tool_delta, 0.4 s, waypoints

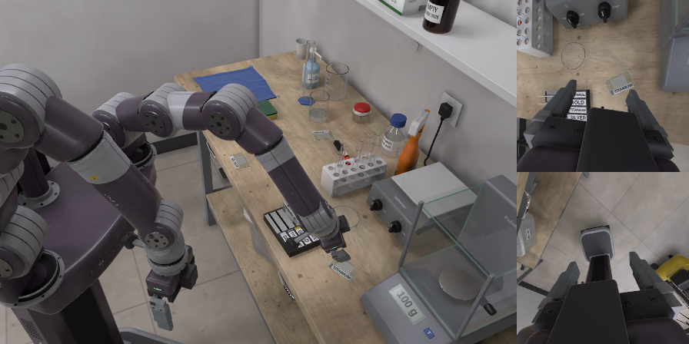R -159 787 503, 0 100 0, -31 0 -95, 94. L 197 891 746, 37 84 41, 23 35 -91, 94. Base. Camera 1004, 0 67 74, 100 0 0

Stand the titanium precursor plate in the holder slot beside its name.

R500500500 L505523522492482441500 B500500500
